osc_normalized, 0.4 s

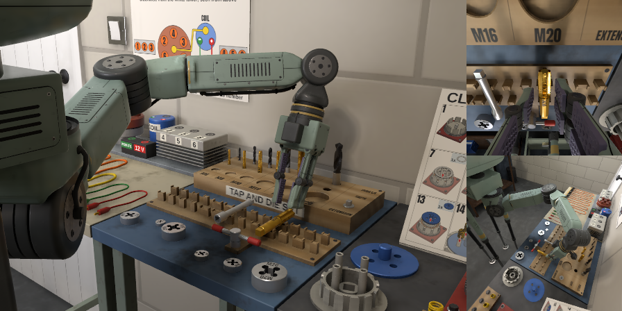R 688 -77 69, -36 0 -93, 0 -100 0, 28. Base. Camera -40 -521 416, 75 59 -30, 62 -78 1

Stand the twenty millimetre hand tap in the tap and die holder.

[-0.002, -0.001, -0.113, 0.000, 0.001, 0.013, 0.53, 0.000, 0.000, 0.000]
